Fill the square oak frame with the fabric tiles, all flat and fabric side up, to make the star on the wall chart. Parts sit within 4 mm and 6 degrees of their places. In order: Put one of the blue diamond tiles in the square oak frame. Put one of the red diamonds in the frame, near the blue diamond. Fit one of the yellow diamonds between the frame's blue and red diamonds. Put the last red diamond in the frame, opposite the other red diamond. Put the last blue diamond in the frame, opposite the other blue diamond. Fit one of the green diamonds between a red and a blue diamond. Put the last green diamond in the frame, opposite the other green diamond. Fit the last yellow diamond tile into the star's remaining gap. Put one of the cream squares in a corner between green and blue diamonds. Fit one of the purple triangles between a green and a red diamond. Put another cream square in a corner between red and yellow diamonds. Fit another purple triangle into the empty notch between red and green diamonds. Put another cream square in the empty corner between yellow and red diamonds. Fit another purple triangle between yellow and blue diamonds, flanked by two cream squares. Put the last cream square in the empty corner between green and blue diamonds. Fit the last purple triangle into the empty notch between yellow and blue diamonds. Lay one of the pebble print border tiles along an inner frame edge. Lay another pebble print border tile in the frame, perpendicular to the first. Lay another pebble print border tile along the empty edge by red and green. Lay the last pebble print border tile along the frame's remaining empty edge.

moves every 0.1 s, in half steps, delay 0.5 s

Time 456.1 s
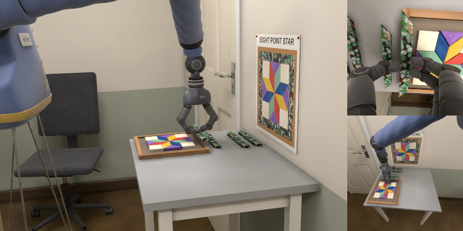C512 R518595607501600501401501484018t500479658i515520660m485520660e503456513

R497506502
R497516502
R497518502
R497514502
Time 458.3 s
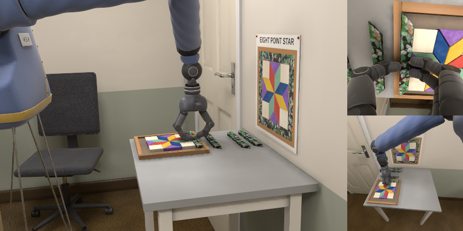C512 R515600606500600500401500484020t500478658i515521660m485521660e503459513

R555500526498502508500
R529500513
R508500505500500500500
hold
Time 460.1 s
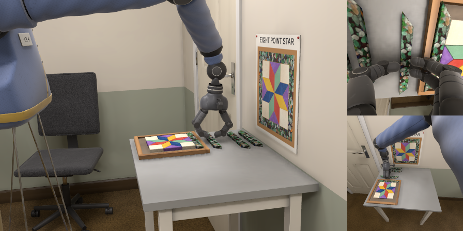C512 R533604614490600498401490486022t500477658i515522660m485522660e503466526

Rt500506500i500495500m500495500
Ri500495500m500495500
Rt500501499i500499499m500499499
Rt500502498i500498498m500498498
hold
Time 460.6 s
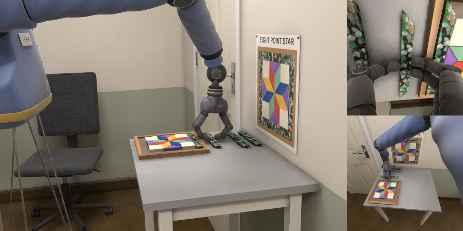C512 R533605614491600499401490486022t500477658i515522660m485522660e503466526

Rt500504498i500497499m500497499
R498496501
R497488502
R497470502
R497454499500502500500
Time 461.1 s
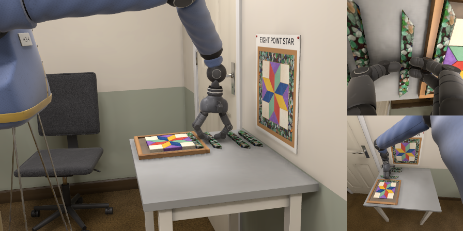C512 R533605614491600499401490486018t500479659i515520660m485520660e503466526

R489448490500512500500t500504498i500496498m500496498
R477452476499526498500e500474453
R455468459500550496500t500505497e504496428
R437484444500570496500e505514402
R427494436500580496500e503528398
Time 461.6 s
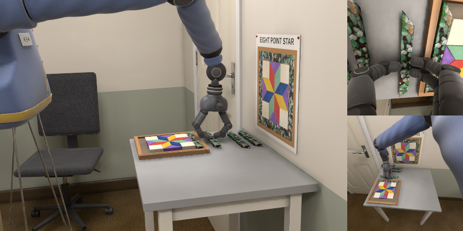C512 R533601614491600499401491486018t500480659i515520660m485520660e503463525

R427496436498582497500e499526408
R427498436497582499500
R427500436497580499500
R428502433496582498500e492524431
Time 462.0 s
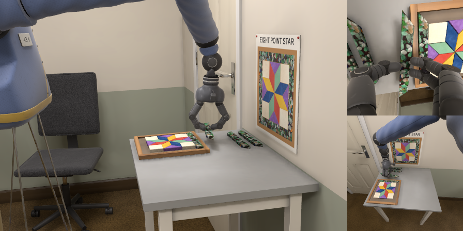C512 R526593607493600501401493515018t500480659i515520660m485520660e504460508

R429508435495582499500e492524447
R436510447496572500500e493526457
R456510465496548500500
R475508482497526502500
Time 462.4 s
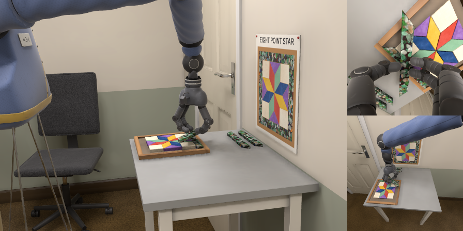C512 R511593593498600503428496569018t500480659i515520660m485520660e503466488

R488508495
R497504499498502501500
hold
hold
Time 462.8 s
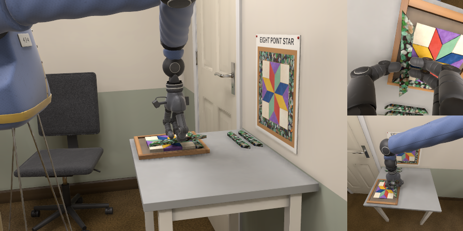C512 R497595579501600501476499597018t500480659i515520660m485520660e501470479

hold
R498506501
R499514498
R497516499
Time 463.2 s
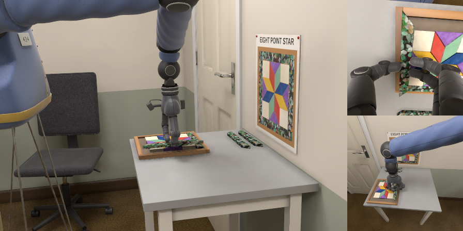C512 R495596578500600500483500599018t500480659i515520660m485520660e501471478

R498512501
R499506505
R500502507
R500500507
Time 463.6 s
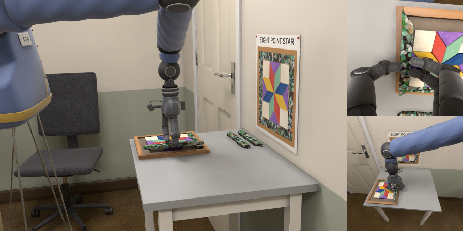C512 R495598577500600500483500599018t500480659i515520660m485520660e501472478

hold
R499500503
R498502501
hold
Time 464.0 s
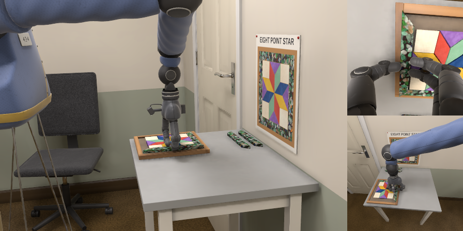C512 R495600578500600500483500599018t500480659i515520660m485520660e502474479

hold
hold
Rt500503499i500498499m500498499
Rt500499500i500499500m500499500
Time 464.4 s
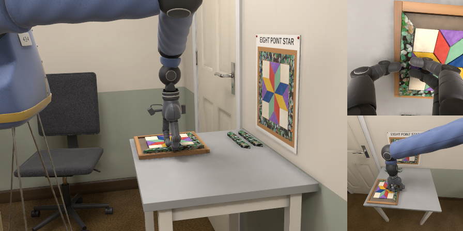C512 R495601578500600500483500599018t500480659i515520660m485520660e502475479

R499492503t500498500i500502500m500502500
R499486503
R505476504500504500500
R516466507500512500500
R539466519500528500500e501474509
R566472538500552500500e505458539
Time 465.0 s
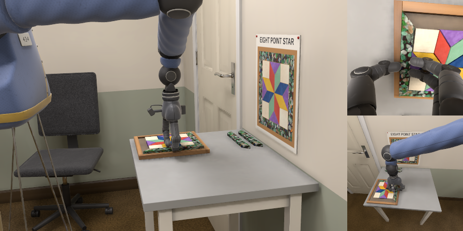C512 R495601578500600500483500599018t500479659i515520660m485520660e502474479

R591482551499568498500i500499500m500499500e508470553
R603492557499574498500e509500555
R607498555500578500500e508498565
R609496554502578499500e507494570
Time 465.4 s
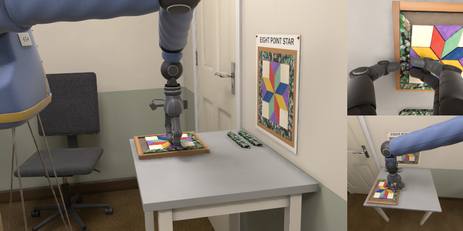C512 R500595580500600500494500600022t500478659i515522660m485522660e502470480

R611494558501578497500e507514575
R609502559501578497500e507538575
R605506559501576497500e505546579
R600508555500572496500e501546585
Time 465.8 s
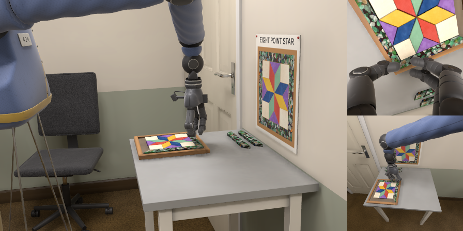C512 R522593591499600499547501588021t500478659i515521660m485521660e503466494

R577510543500558496500e499542573
R547508528500536496500e497528550
R521510516500518496500
R504508507
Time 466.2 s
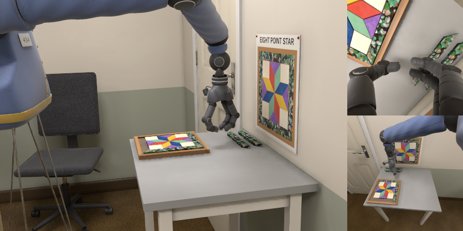C512 R546593604499600500589501547021t500478659i515521660m485521660e505471511

R499500503
hold
R497500502500500500500
hold
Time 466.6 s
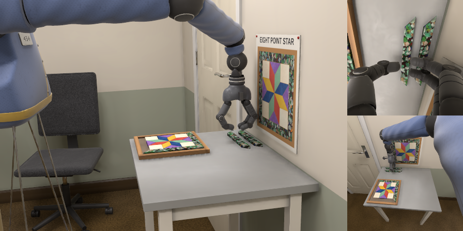C512 R558596611499600499599501517021t500478659i515521660m485521660e504477523

hold
R498512501
R498528501
R498532501
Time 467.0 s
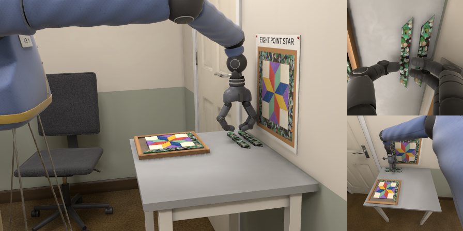C512 R558597611500600500599500517021t500478659i515521660m485521660e504477523

R498526501
R497518502
R497510502
R498504501
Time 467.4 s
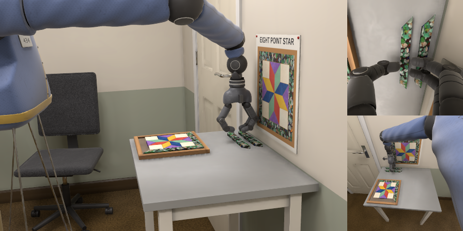C512 R559600611500600500599500517021t500478659i515521660m485521660e504480523

hold
hold
hold
Rt500505500i500495500m500495500
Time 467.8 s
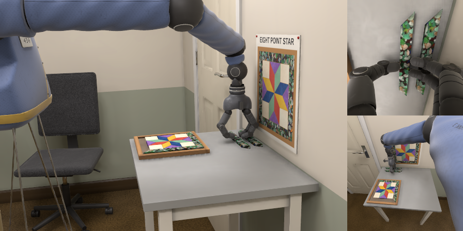C512 R559604611500600500599500517021t500478659i515521660m485521660e504483524

hold
Ri500495500m500495500
Rt500501499i500499499m500499499
Rt500503497i500497498m500497498
R497500502t500505496i500496497m500496497
R498496504
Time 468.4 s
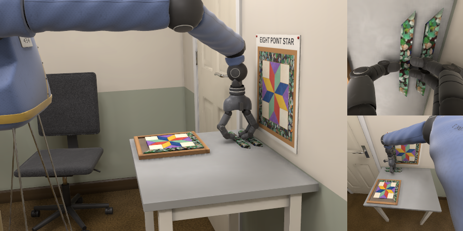C512 R559605611500600500599500517018t500479660i515519661m485519661e504483524

R498492504
R497478502
R495460499
R489450497500492500500e502468492
R478448499500480500500e500452493
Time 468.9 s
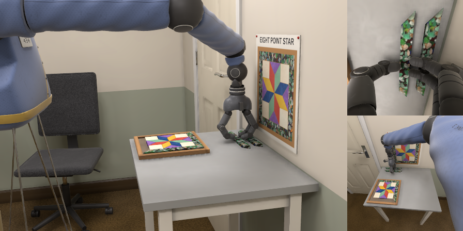C512 R559605611500600500599500517018t500479659i515519660m485519661e504483524

R457458498500460500500e498432492
R430474492500432500500e497434483
R409490487498412501500e497452472
R401492486498406501500
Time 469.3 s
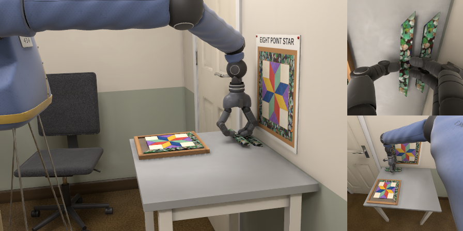C512 R558599611500600500598500517018t500479659i515519660m485519660e504478522

R397496487499402503500
R398496488499400503500
R399500490499402503500
R401504489499402503500
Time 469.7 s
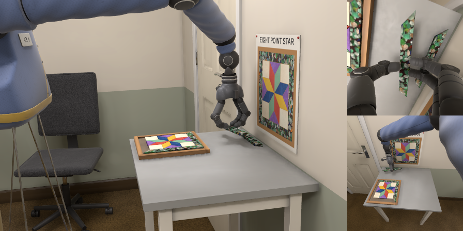C512 R547592609501600500584499554018t500479659i515519660m485519660e504464517

R400504487499402503500
R395500488498402501500e493466504
R392498487498402501500e491460512
R393496489499402503500e490462515
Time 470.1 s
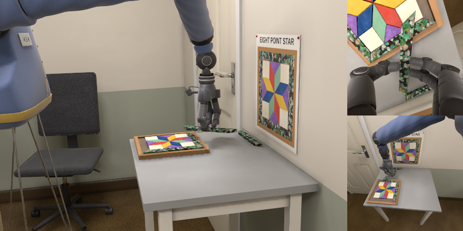C512 R525592606501600500525500597018t500479659i515519660m485519660e503455512

R395496488499402503500e490466515
R396498489499402503500e492470521
R401500489499404503500e492476526
R405506489499408503500e492482530
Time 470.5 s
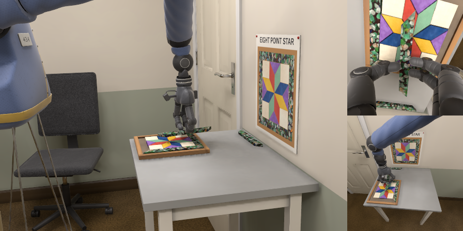C512 R502593603502600500452501588018t500479659i515519660m485519660e501447512

R425508491500428500500e495492526
R454508497500454500500e498500517
R477510500499476503500
R491508501
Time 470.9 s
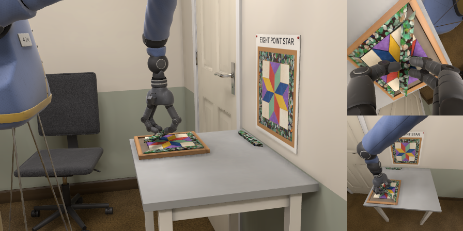C512 R480593600501600500405501532018t500479659i515519660m485519660e499440518

R498504501
hold
hold
hold
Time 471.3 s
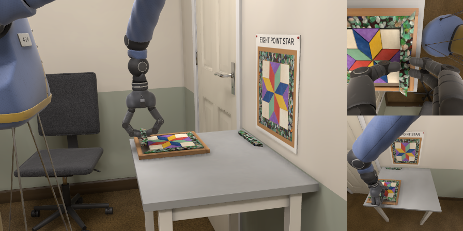C512 R466595599501600500401501485018t500479659i515519660m485519660e498439523

R499506503
R499516503
R499518503
R501514502
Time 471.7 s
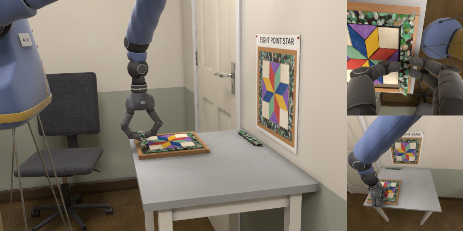C512 R466596598500600500401500483018t500479659i515519660m485519660e498439523

R501508502
R502504503
R502502503
R501500502
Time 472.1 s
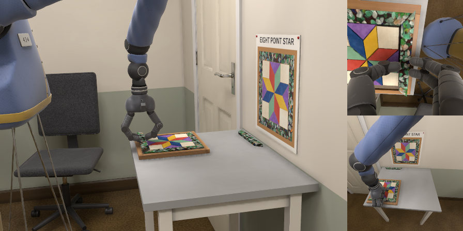C512 R466599599500600500401500483018t500479659i515519660m485519660e499442523

R500500500
R498502501
hold
R498498501
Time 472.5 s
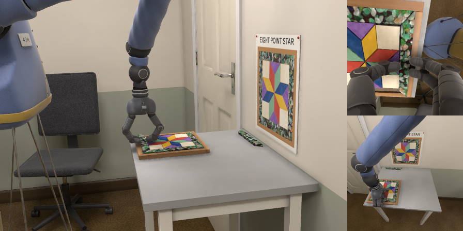C512 R467601599500600500401500484018t500479659i515519660m485519660e499443524

hold
hold
Rt500504498i500497499m500497499
Rt500501499i500499499m500499499
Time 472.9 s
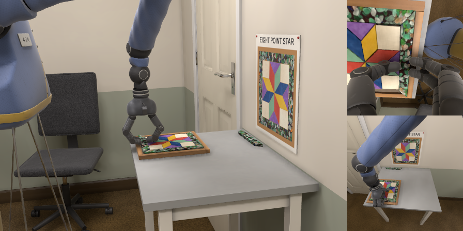C512 R467601599500600500401500484018t500479659i515519660m485519660e500444524

Rt500499500i500501500m500501500
Rt500498500i500502500m500502500
Rt500498500
Ri500502500m500502500
hold
R498492501
R498482501t500501500
R498476501
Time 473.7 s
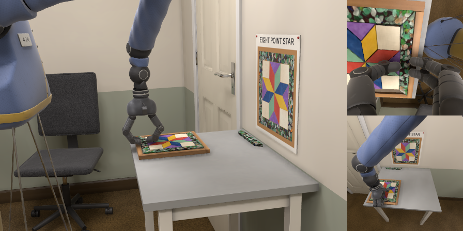C512 R467601599500600500401500484021t500477659i515520660m485520661e500444523

R498474501e494476497
R498482501e496484498
hold
hold
hold
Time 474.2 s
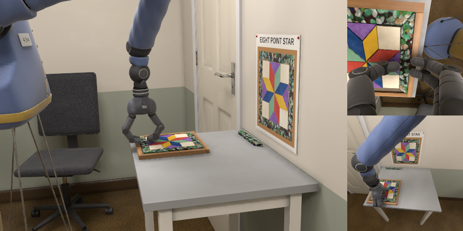C512 R467599599500600500401500484022t500477659i515521660m485521660e499442522

R511492503t500496500i500504500m500504500
R529484506t500487500i500512500m500512500
R563478512t500484506i500520511m500520511
R594476517t500479515i500525517m500525517e496486481
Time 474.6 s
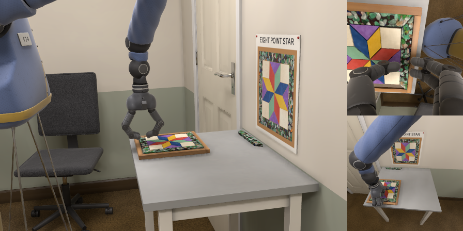C512 R467596599500600500401500484021t500478659i515521660m485521660e498439522

R610478521499500503500t500474516i500522514m500522514e496486489
R615482525t500472511i500522507m500522507
R619488525t500472504i500527502m500527502
R621496524500498500500t500473501i500525502m500525502e504514514
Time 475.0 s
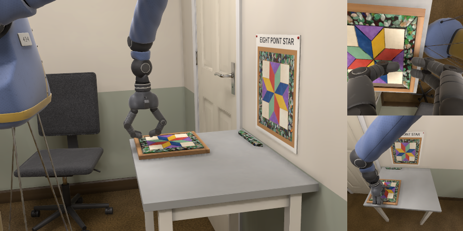C512 R472594599500600500401500483035t500470659i515528661m485528661e498437520

R623498523t500474500i500528501m500528501e504518526
R622498521500500500500m500518500e504522530
R624498517i500511499m500511499e512546516
R627498515t500497499e514556520
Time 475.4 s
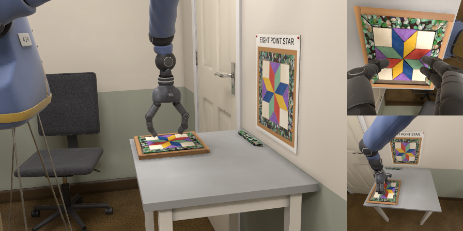C512 R497590604498600500401498483096t500439677i515557677m485557677e498436519

R625502515499500498500e510554536
R612504517499500498500e510564541
R576510515e509560534
R540514509
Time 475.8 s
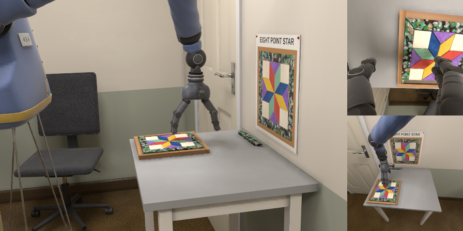C512 R524590608496600499402496482152t500409677i515589679m485589679e499441523

R512510505
R499506503
hold
R497500502500500500500
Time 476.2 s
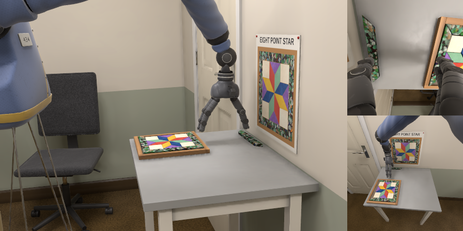C512 R550591611495600500402495482152t500408677i515590678m485590678e501453530

hold
hold
R496512500
R494526501
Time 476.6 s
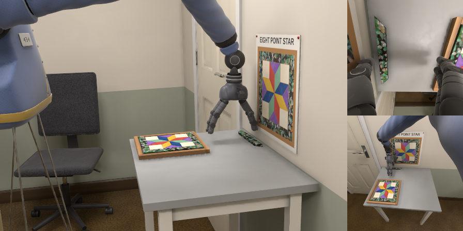C512 R553594612496600499402496482152t500408677i515591678m485590678e501455531

R494526501
R496514500
R493506500498500501500
R486500499499500503500
